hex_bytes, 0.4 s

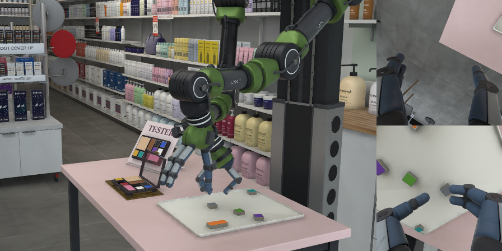R 98 521 1562, -1 100 1, -98 -1 18, 34, tips 0 -26 129, 12 25 131, -12 25 131. L 5 374 1201, -21 95 -21, 68 30 67, 126, tips 0 75 145, 12 -74 147, -12 -74 147. Base. Camera 1439, 0 19 98, 100 -1 0

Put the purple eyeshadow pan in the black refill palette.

9D93ED8288097EE546BAD8008008008008008008008008007FC800801800800800000800800800800800800800800800800800800
